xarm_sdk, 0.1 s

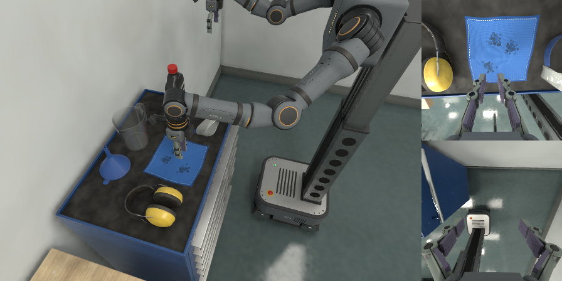R 641 -216 1141, 0 0 -100, 0 -100 0, 106. L 543 515 1066, 2 -1 -100, -3 -100 1, 24. Camera 284 1013 1789, 18 -61 -77, -96 -29 0
right.set_servo_cartesian([641.0, -215.5, 1141.0, 180.0, 0.1, 0.0])
right.set_gripper_position(850)
left.set_servo_cartesian([543.1, 515.3, 1066.2, 179.7, -1.3, -1.6])
left.set_gripper_position(196)

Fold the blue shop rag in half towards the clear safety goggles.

right.set_servo_cartesian([641.1, -215.7, 1140.8, 180.0, 0.1, -0.1])
left.set_servo_cartesian([533.4, 558.3, 1031.5, 180.0, 0.0, -1.6])
